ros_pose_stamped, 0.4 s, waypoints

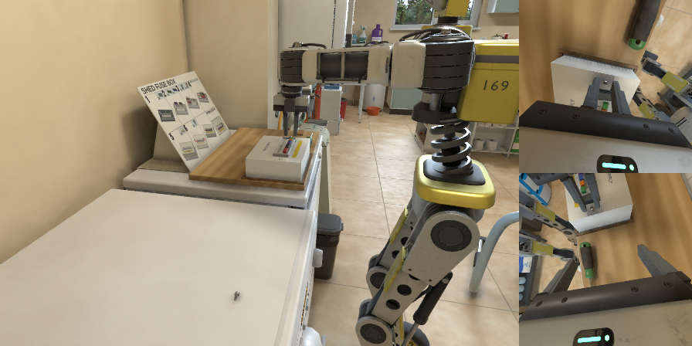R 475 -249 976, -9 64 -77, 99 15 0, 110. L 439 -115 951, 0 0 -100, -99 -15 0, 21. Base. Camera 100 948 1277, 36 -85 -39, -92 -39 -1
right_pose: {position: {x: 0.4754, y: -0.2493, z: 0.9759}, orientation: {x: -0.613, y: -0.712, z: -0.224, w: 0.258}}
right_gripper: {position: 0.1098}
left_pose: {position: {x: 0.4395, y: -0.1149, z: 0.9506}, orientation: {x: 0.758, y: -0.652, z: -0.002, w: 0.000}}
left_gripper: {position: 0.0209}
base: {forward: 0.0000, left: 0.0000, turn_left: 0.000}

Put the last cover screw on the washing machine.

right_pose: {position: {x: 0.4756, y: -0.2495, z: 0.9760}, orientation: {x: -0.613, y: -0.712, z: -0.224, w: 0.258}}
left_pose: {position: {x: 0.4402, y: -0.1127, z: 0.9450}, orientation: {x: 0.758, y: -0.652, z: -0.002, w: 0.000}}
left_gripper: {position: 0.0181}
base: {forward: -0.0005, left: 0.0001, turn_left: 0.000}
